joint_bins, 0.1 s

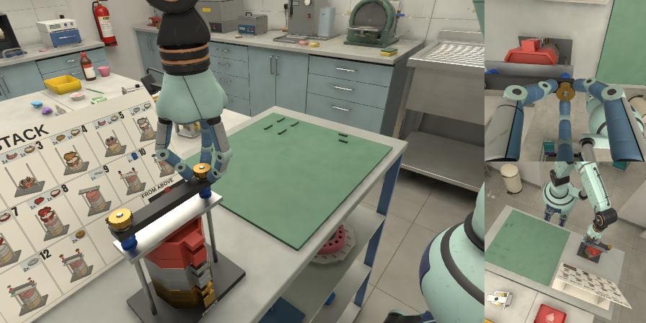R joints -46 18 85 -6 71 164, 361 356 227, 0 0 -100, -45 -89 0, 27, tips 0 -21 146, 19 10 146, -20 11 147. Torso joints 280. Base. Camera 49 588 476, 59 -61 -53, -74 -67 -5

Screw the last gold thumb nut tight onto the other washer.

127 128 128 126 128 94 55 128 128 128 128 128 128 128 128 128 128 128 128 128
